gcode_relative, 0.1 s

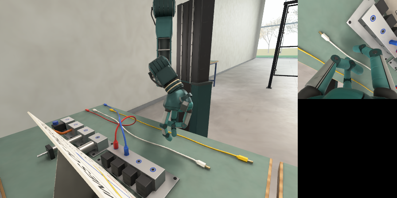R 263 357 105, 14 12 -98, 57 -82 -2, 38, tips 0 30 106, 22 13 152, -23 13 153. Base. Camera 540 733 387, -41 -86 -30, -89 44 -4

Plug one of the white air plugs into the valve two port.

G91 G1 X-8.7 Y4.7 Z-1.6 A3.8 B4.2 C-2.3 S37.6
